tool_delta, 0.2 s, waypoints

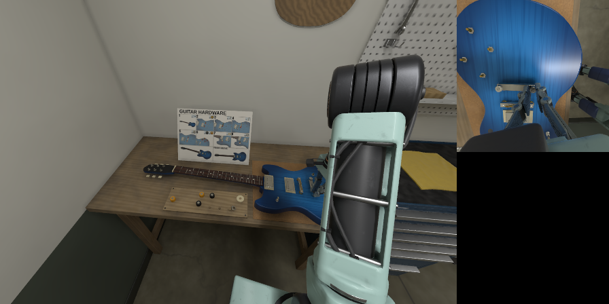R 385 602 413, 0 100 0, 13 0 -99, 14. Base. Head 15 42. Camera 688, 0 67 74, 100 0 0

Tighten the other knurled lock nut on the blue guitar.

R500500500500500502490 B500500500
